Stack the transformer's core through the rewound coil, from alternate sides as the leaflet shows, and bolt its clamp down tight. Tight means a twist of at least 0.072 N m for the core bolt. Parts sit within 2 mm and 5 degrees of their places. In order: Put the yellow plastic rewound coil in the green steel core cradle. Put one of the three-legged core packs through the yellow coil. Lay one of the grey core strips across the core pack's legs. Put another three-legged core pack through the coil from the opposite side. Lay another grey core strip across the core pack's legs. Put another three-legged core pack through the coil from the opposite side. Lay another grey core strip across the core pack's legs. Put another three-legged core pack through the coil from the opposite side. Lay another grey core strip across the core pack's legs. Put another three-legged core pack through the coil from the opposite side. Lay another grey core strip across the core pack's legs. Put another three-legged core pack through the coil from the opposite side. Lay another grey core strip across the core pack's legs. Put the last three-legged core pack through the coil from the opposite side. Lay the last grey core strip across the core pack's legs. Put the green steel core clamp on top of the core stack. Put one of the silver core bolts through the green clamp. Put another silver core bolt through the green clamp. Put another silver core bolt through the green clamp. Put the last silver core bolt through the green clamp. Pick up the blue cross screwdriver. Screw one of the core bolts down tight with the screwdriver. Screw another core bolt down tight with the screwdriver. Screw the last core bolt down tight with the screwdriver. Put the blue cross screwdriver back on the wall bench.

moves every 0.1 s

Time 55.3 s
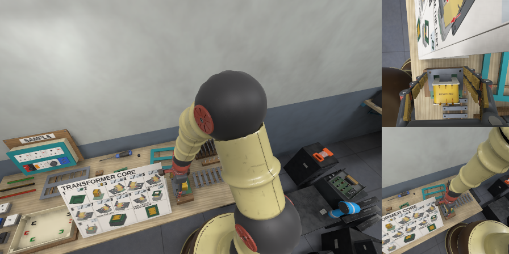C549 R482705328485599496474500597095e517541296

R506501501502500494500
R507501501502500494500
R507501500502500494500
hold
R502499500
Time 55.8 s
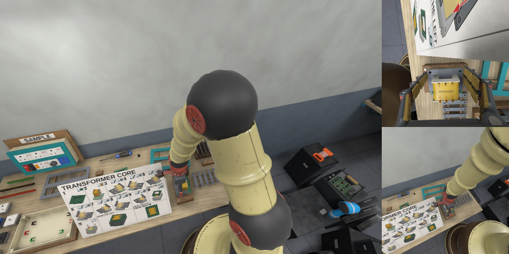C549 R484706329493600499474499597095e514541297

hold
hold
R501498499500500499500
R501499499500500498500
hold
R501500499501500498500
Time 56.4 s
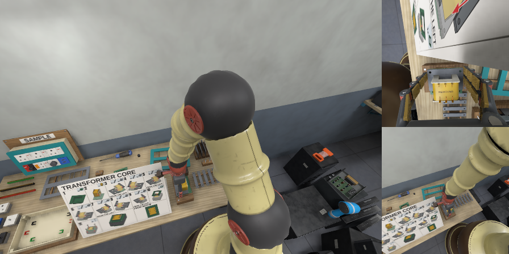C549 R484707329495600499474500597095e513541297

R502499499501500498500
R502499499500500498500
R501499499500500499500
hold
hold
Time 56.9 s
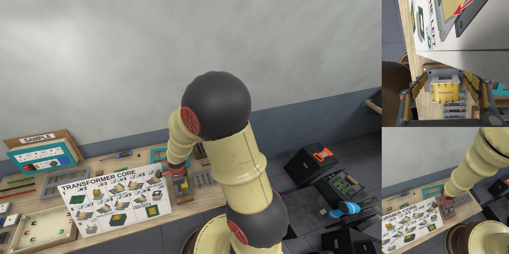C549 R484707329498600499474500597095e511542297

hold
R501499500
R501500500500500500514
R501500500500500500510
hold
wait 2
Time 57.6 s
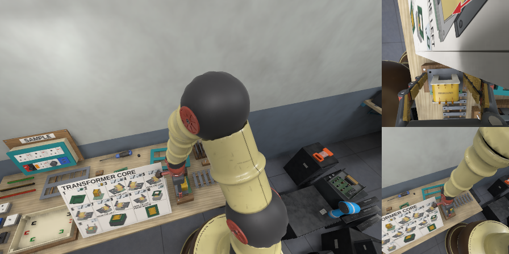C549 R484708329498600499474500597102e511542298

hold
hold
hold
R506487501500500499500
R511476503501500498500
R518475506
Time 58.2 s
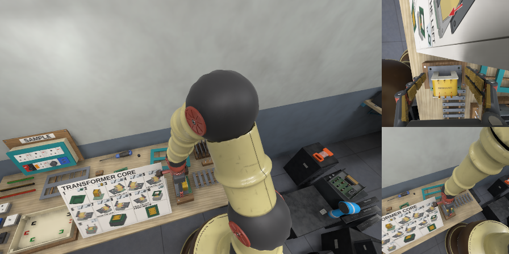C549 R486703330499600500474500597105e515539294

R525483507
R530491509
R532494510500500499500
R533494510
R532494509
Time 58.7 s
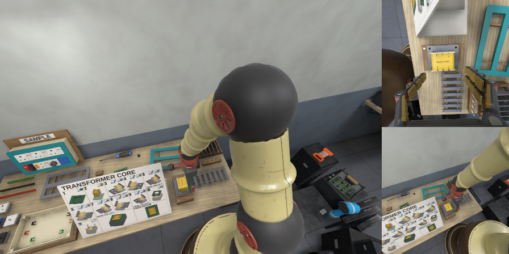C549 R500698335499600500474500597105e524536292

R522496505
hold
hold
hold
R503509506
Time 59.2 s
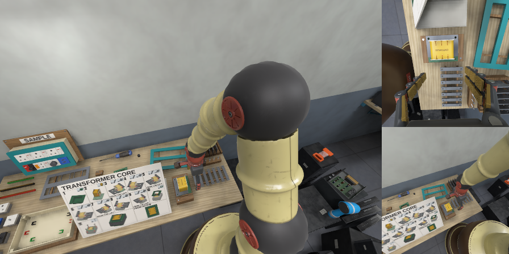C549 R505697336500600500474500597105e527536292

R505520511500501500500
R505526514
R504525514
R503525509
R503526506501501500500
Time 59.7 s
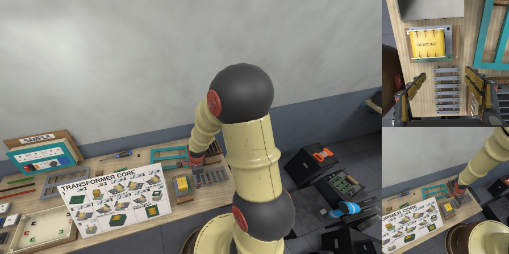C549 R507710342500600499475501597105e522544306

R502528503
R501526501
R501516499
R501505499
hold
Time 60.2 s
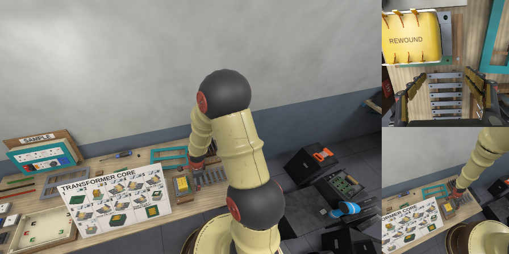C549 R507721343500600500476500597105e519551316

hold
hold
R501499499500500500487
hold
R501499499
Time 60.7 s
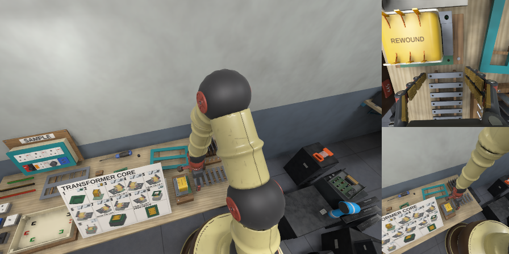C549 R507721343500600500476500597105e519551316

hold
hold
hold
hold
R501499499500500500496
hold
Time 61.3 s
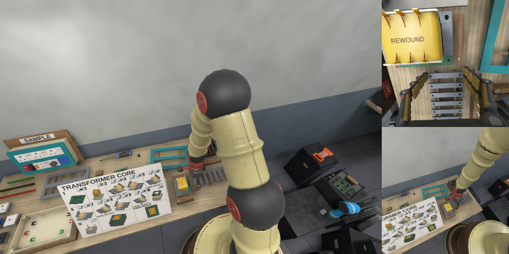C549 R507721343500600500476500597095e519551316

hold
hold
hold
hold
hold
R501488499
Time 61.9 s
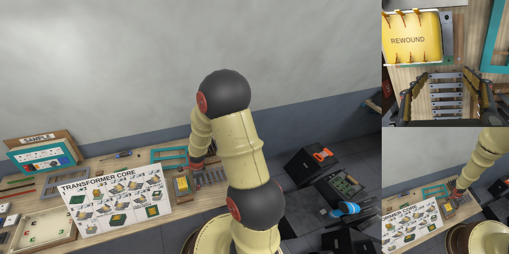C549 R507721343500600500476500597095e519551316

R501478499
R499473497
R498475492500499500500
R497477489
R495479488
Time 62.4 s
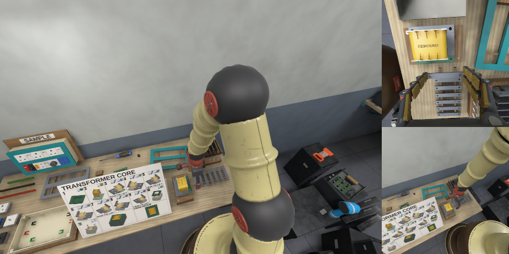C549 R506710341500600501475499597095e522543305

R492484487499499500500
R489489485
R485495484
R483499485500500501500
R489501490
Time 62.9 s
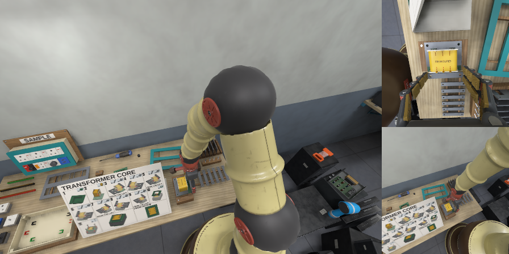C549 R499705334501600500474500597095e519540298

hold
hold
hold
R500499500
R498500500
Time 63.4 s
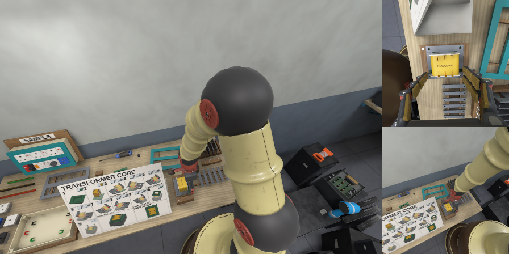C549 R498706333500600500474500597095e519540298

R498500500
R498500500
R499500500
R500501500
R501501500
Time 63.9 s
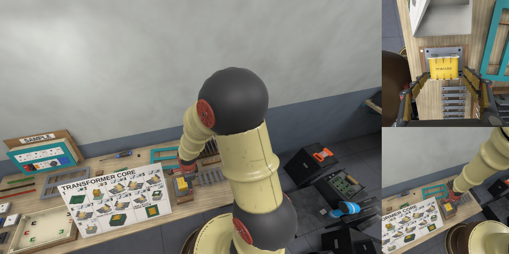C549 R497707333500600500474500597095e518541299

R501501499
R501501499
hold
hold
R501500499
R501499499
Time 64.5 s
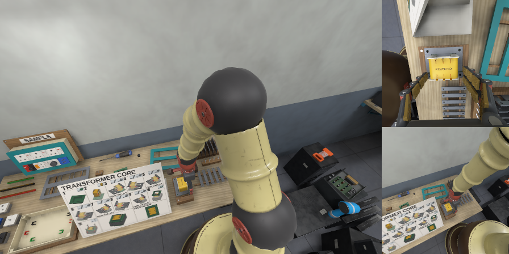C549 R497707333500600499474501597095e518541299

R501498499
R501497498
hold
hold
R501498499
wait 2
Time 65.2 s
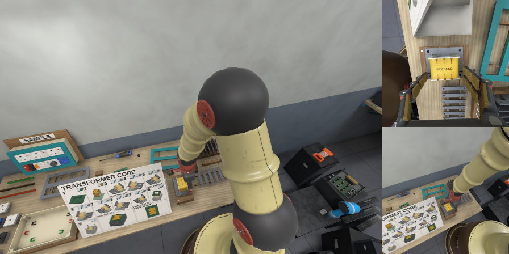C549 R497707333500600500474500597095e518541298

R501499499
R501501499
R501502499
R501501499
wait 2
R501501499500500500514
R501501499500500500510
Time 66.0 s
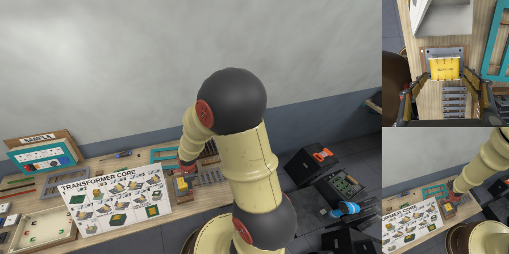C549 R497707333500600500474500597095e517541299

hold
hold
hold
hold
hold
hold
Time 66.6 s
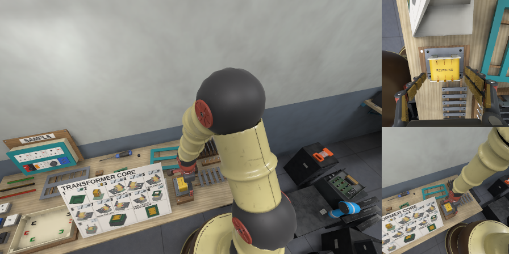C549 R497708333500600500474500597105e517542299

hold
hold
R503486501
R507474502
R512471504501501502500
R518477506500501502500
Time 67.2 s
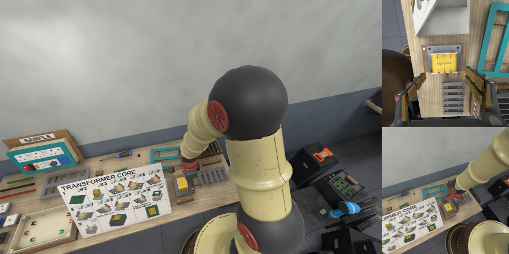C549 R499700334499600501474499597105e523537293

R522483510499500503500
R524486512499500503500
R526486512499500503500
R524486510499500502500
R516491506
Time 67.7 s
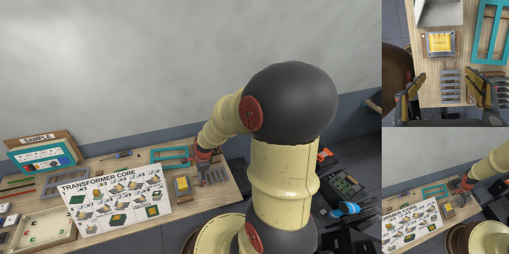C549 R511693339493600499475499597105e533534289

R506496502500500500500
hold
hold
R508498509498500506500
R516498518496500513500
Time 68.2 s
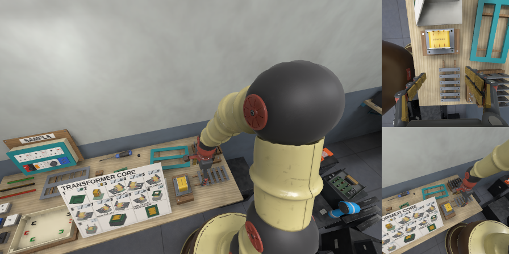C549 R513692341491600498474500597105e535534290

R520498525496500517500
R519498526496500517500
R516498526497500517500
R516499524497500516500
R518499523496500516500
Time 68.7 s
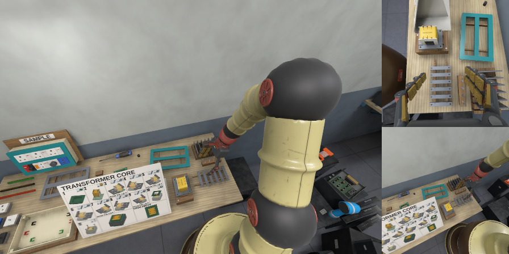C549 R521692354461592490474499597105e546540304

R518498524496500516500
R518497524496500517500
R517496523496500517500
R516497523496500516500
R515497524496501516500
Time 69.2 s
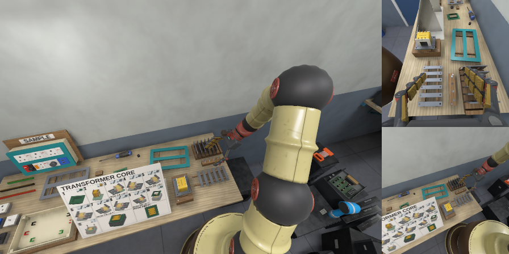C549 R530691367436575483474499597105e560552321

R515498524495501516500
R516498525495500516500
R515499524496500516500
R513500524496500517500
R511505523496500517500
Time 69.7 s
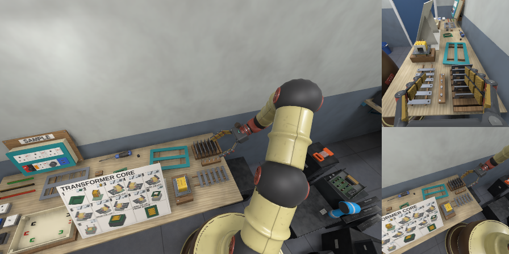C549 R538690380417552478474499597105e574570335

R509509524495501516500
R507512524495501516500
R505512524495500517500
R505513523496500517500
R506515522496501516500
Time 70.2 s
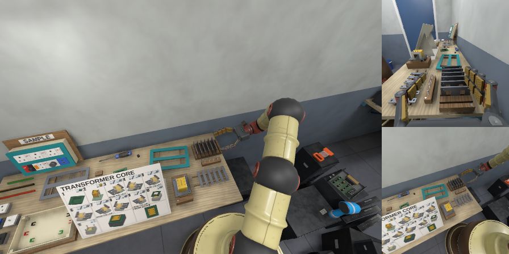C549 R543696393406524475474499596105e583598349

R504519519496501514500
R501525514496501513500
R498531507496501511500
R496534500497501508500
R495522498
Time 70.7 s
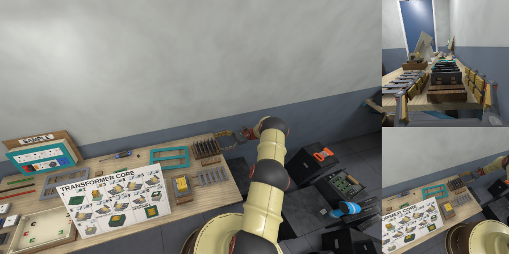C549 R545710399403502475474499597105e586628355

R496508498499500501500
R498499499500500500500
R499499498
R499499498500500500497
R495499498
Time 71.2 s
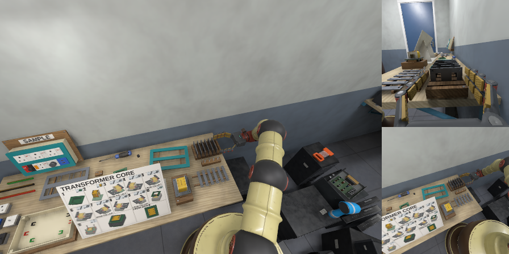C549 R544713399403500474474500597105e586631356

R492499498
R489499497500500500507
R490499497
R493499498
hold
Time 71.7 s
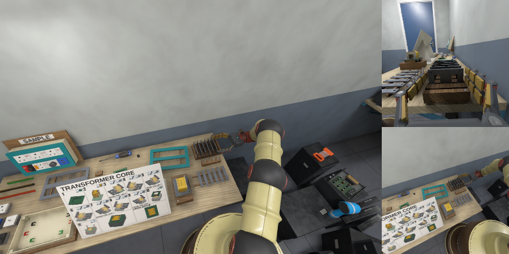C549 R540713399403500474474500597105e584630356

hold
R499498498500500499514
hold
R499498499500500500497
hold
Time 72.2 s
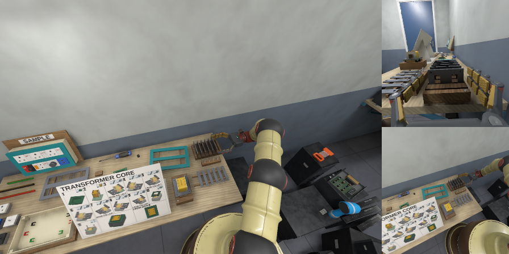C549 R540713399403500474474500597117e584629357

hold
hold
hold
hold
R499498498
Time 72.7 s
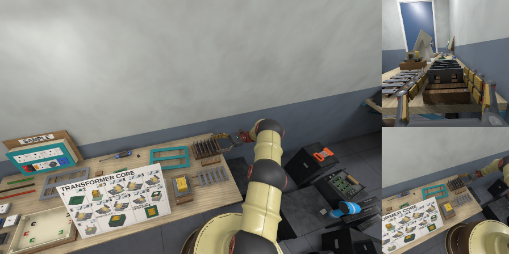C549 R540713399403500474474500597102e584630357

R498498498
hold
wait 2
R499498499501500500489
hold
hold
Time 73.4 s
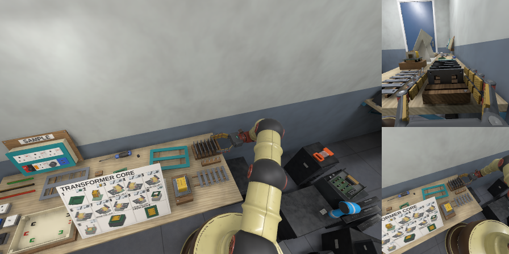C549 R539713399403500474474499597102e583629357

R500498498
hold
hold
hold
R499498499500500500495
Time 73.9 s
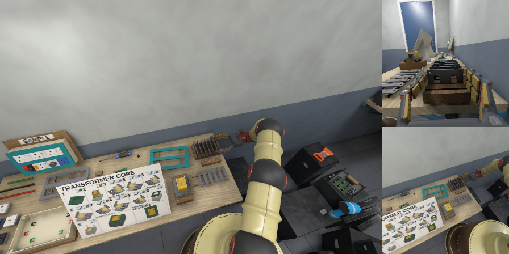C549 R540713398403500474474499597095e583629356

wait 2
R499491499
R499484499
R499479498
R499478497
R499476496
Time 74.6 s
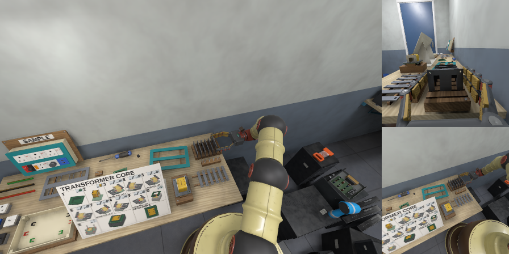C549 R539707398403500475475499597095e583622356

R500473494
R500471493
R501472492501500500500
R501479490507499498500
R502486487514499497500
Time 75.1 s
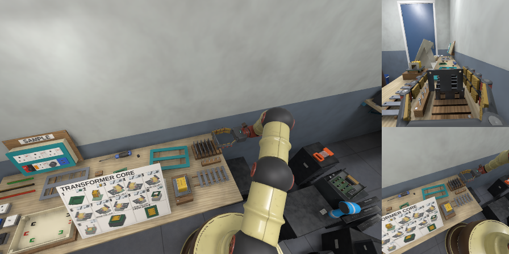C549 R540694395403502475475496597095e583609352

R501490485518499496500
R501491484518498495500
R499491484518497495500
R498491485518497495500
R498493485518496495500
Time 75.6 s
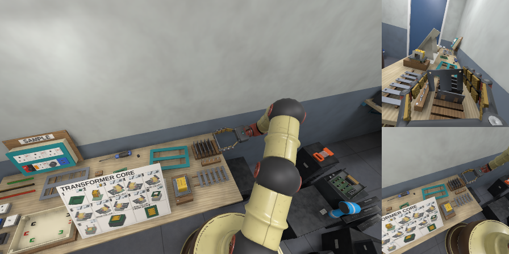C549 R540690387405518476471467590095e582593346

R498493485518496495500
R497493485518495495500
R497493484518495495500
R496494484517494495500
R495494485517494495500
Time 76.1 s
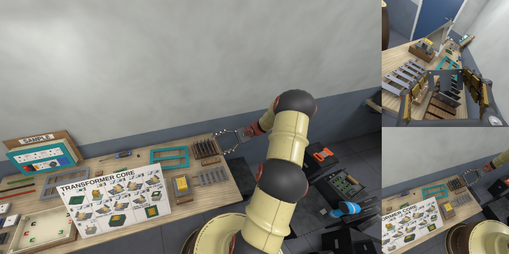C549 R539688380409534476460444573095e579580339

R495494485517493495500
R495494484517493495500
R495495484517492495500
R494495484516492495500
R493495485516492495500
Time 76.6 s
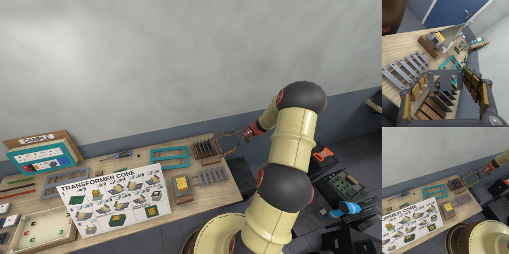C549 R536686373415548478447429547095e573567331

R493496484516491494500
R494496484516490494500
R494495484515490494500
R494496485515490495500
R493497485515490495500
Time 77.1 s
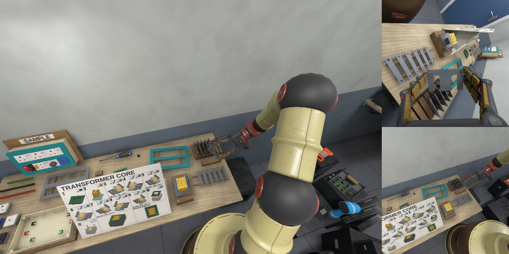C549 R533685365424562480435426516095e566556321

R493498485514489494500
R493498485514489494500
R492498485513488494500
R492498485513488494500
R492498486513487494500
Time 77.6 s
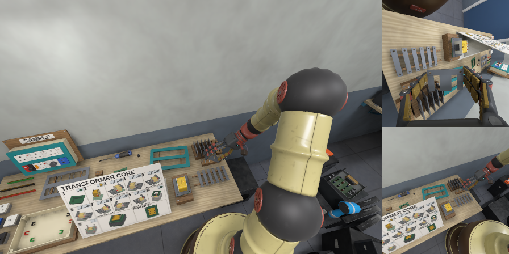C549 R530685358435574483427433484095e559548311

R492499487513487494500
R492500488512487494500
R492500488511487494500
R492501487511486494500
R492501487511486494500
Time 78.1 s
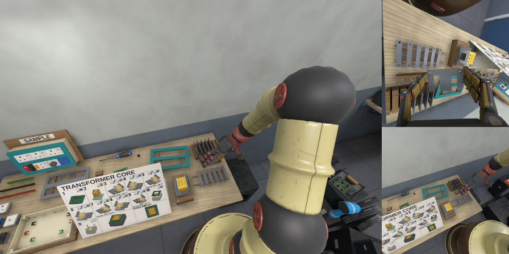C549 R526686352448584486429448453095e552542302

R492502487510486494500
R492502488510486493500
R493502489509485493500
R493503488509485493500
R493503489509485493500
